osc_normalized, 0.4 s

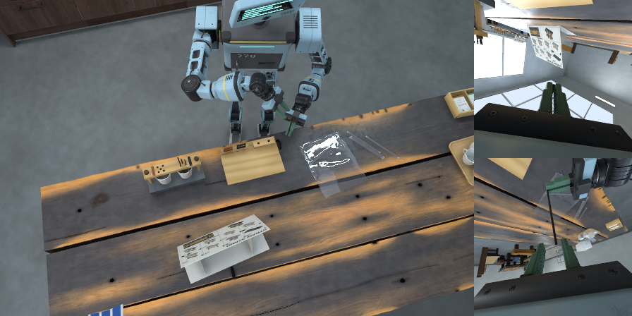R 470 126 1163, 29 64 -72, -91 42 1, 32. L 468 167 957, 91 -40 -3, 40 92 -1, 5. Base. Camera 1390 -88 2741, -40 0 -92, -1 100 0

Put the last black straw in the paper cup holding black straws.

[0.000, 0.000, 0.000, 0.000, 0.000, 0.000, 0.42, 0.010, -0.038, 0.013, 0.008, -0.026, -0.023, 1.00, 0.000, 0.000, 0.000]
